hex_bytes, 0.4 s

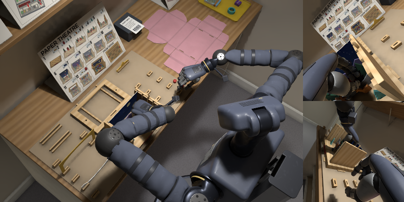R 229 1248 829, -38 91 -17, -83 -42 -36, 17, tips 14 24 124, 15 69 126, 6 43 74, -10 40 66, -21 39 60. L 32 1282 704, -15 99 8, 75 17 -64, 4, tips 15 -38 124, 24 -58 125, 7 -57 126, -10 -43 56, -22 -42 50. Base. Camera 2194, 6 85 52, 100 -7 0

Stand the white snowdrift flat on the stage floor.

800800800800800800D158008008008008008008008008008008008008008008007FF7E9787800800800ECF7FE8127FF8008008007FE7EC7FF80381A8647FA80C844800800800
